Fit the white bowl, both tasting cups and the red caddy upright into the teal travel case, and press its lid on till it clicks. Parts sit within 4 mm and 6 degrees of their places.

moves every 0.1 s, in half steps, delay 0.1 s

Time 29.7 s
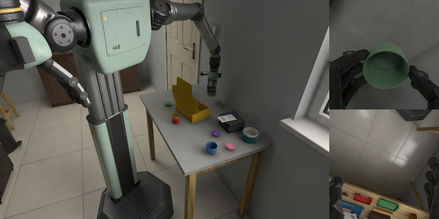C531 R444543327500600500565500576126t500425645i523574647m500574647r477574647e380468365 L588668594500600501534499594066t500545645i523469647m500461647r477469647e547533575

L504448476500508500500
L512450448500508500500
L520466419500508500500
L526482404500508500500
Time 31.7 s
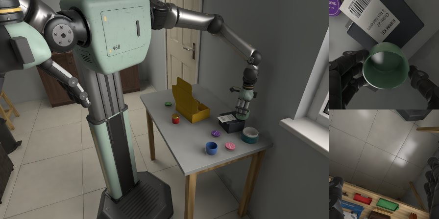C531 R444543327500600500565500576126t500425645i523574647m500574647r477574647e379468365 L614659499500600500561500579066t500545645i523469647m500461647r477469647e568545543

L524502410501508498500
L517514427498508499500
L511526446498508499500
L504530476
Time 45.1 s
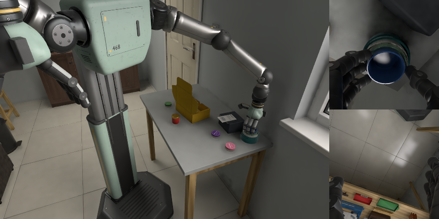C531 R444543327500600500565500576126t500425645i523574647m500574647r477574647e379469365 L620675479499600500567501574062t500543645i523471647m500463646r477472646e570559513

Lt500510500i500482500m500490500r500481500
Lt500506500i500488500r500488500
Lt500502500
L497492500t500499500
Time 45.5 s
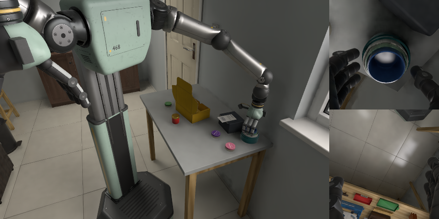C531 R444543327500600500565500576126t500425645i523574647m500574647r477574647e379469365 L620675479499600500567501574081t500552645i523453647m500454647r477453647e570559513

L497464500t500498500
L489436502t500496500i500501500m500502500r500502500e512456538
L459430503500496500500t500493500i500504500m500505500r500505500
L424444503500490500500
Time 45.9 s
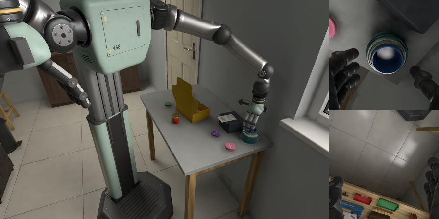C531 R444543326500600500565500576126t500425645i523574647m500574647r477574647e379468365 L618666479499600500566501575079t500550645i523453647m500454646r477454647e572554518

L402466504500488500500i500504500
L393486506500488500500i500503500
L389498505500488500500t500502500i500500499
L391500502499488502500t500496500i500503500m500504500r500504500
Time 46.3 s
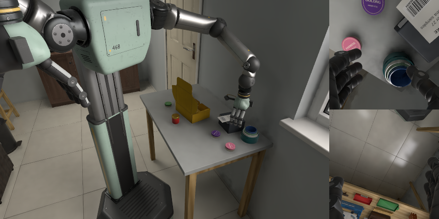C531 R443543327500600500565500576126t500425645i523574647m500574647r477574647e379468365 L597660480500600500559500580070t500545645i523457647m500457646r477457647e570548535

L388500502500488503500t500499500i500501500m500501500r500501500
L391500506502488501500t500496500i500502500m500502500r500502500e492500521
L390498511500488500500t500499500i500499500m500499500r500499500e492498521
L389496512500488500500
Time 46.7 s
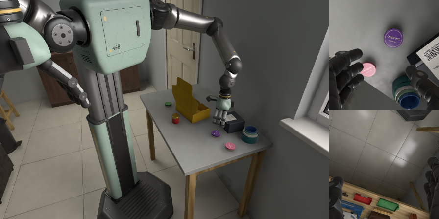C531 R444543327500600500565500576126t500425645i523574647m500574647r477574647e379468365 L573660481500600500552500586066t500543645i523459647m500459647r477459647e567548542

L390498518500488500500t500501500i500499500
L392500525500488500500r500499500
L395502531500488500500
L399502539500488500500
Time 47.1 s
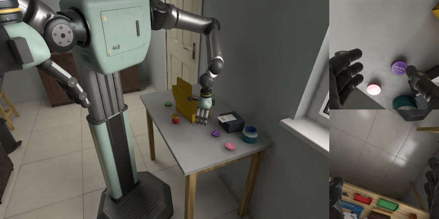C531 R443543327500600500565500576126t500425645i523574647m500574647r477574647e379468365 L549660485501600500543499590067t500543645i523458647m500459646r477459647e565550547

L401500548499488502500
L409498556499488502500
L419498570500488500500
L425498582500488500500
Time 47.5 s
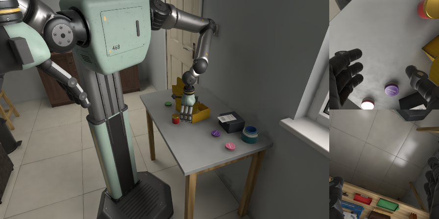C531 R444543326500600500565500576126t500425645i523574647m500574647r477574647e380468365 L528660496500600500534500594067t500544645i523458647m500459646r477458647e561551554

L441500591499488502500
L453502599499488502500
L469512600500488500500
L482524592500488500500
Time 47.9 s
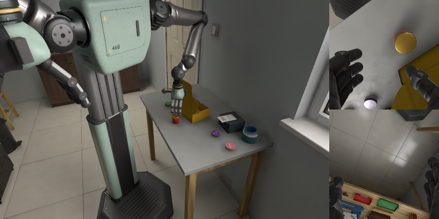C531 R443543327500600500565500576126t500425645i523574647m500574647r477574647e380468365 L516660516500600501526499597067t500544645i523458647m500459646r477458647e552543569

L490540564
L497548529498498499500
L498534510
hold
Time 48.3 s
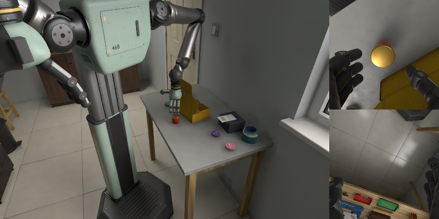C531 R444543327500600500565500576126t500425645i523574647m500574647r477574647e380468365 L515669528500600501521499598067t500544645i523458647m500459646r477458647e548540573

L499500502
hold
hold
hold
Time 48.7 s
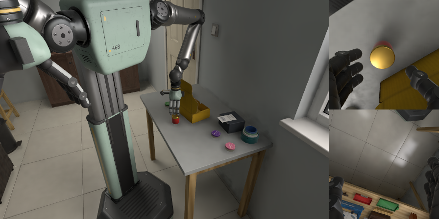C531 R444543327500600500565500576126t500425645i523574647m500574647r477574647e380468365 L515670528500600500521500598067t500544645i523458647m500459646r477458647e548541572

L498518496
L497536493t500498500i500502500m500502500r500502500
L496540495t500495500i500505500m500505500r500505500e514536476
L498538499
